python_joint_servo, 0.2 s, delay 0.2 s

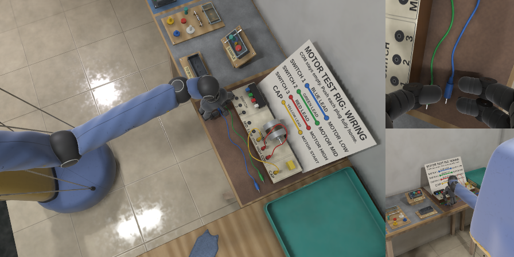R joints 24 -2 -3 76 25 -85 150, 913 -216 30, 25 0 -97, -96 -16 -24, 20, tips 0 -22 158, 15 20 160, -15 20 160. Torso joints 927. Base. Camera 654 -548 1081, 11 27 -96, 92 -39 0
arm.servo_j([0.423, -0.039, -0.060, 1.326, 0.433, -1.492, 2.618])
arm.gripper.move(0.020)
arm.move_thumb(0.000, -0.022, 0.158)
arm.move_index(0.015, 0.020, 0.160)
arm.move_middle(-0.015, 0.020, 0.160)
torso.move(0.927)
base.move(0.000, 0.000, 0.000)

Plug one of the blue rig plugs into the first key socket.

arm.servo_j([0.426, -0.041, -0.058, 1.319, 0.432, -1.489, 2.617])
arm.move_index(0.015, 0.021, 0.160)
